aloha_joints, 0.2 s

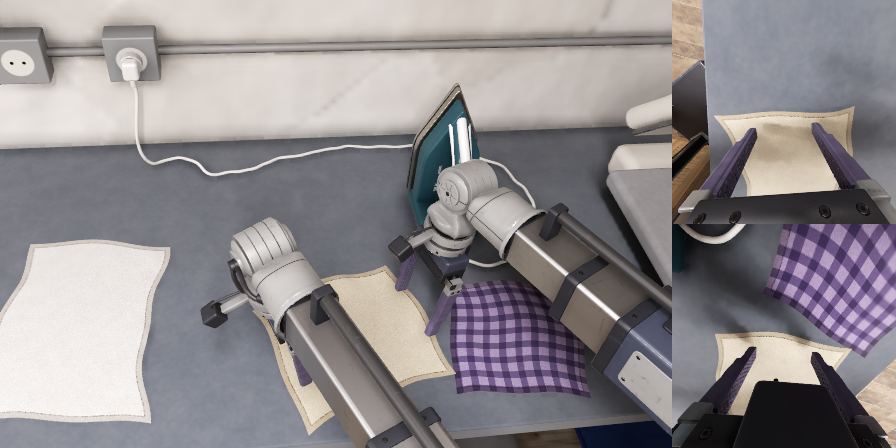R joints 17 52 65 9 -89 100, 562 -286 874, 7 14 -99, -90 44 0, 80. L joints -21 117 146 9 -91 -95, 653 -101 875, -7 -14 -99, 90 -44 0, 80. Torso joints 621. Camera 313 310 1706, 39 -57 -73, -79 -61 6
[-0.366, 0.117, 0.146, 0.156, -1.587, -1.663, 1.00, 0.291, 0.052, 0.065, 0.152, -1.545, 1.738, 1.00, 0.621]

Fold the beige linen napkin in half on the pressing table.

[-0.367, 0.117, 0.146, 0.156, -1.587, -1.661, 1.00, 0.290, 0.052, 0.065, 0.152, -1.545, 1.739, 1.00, 0.616]
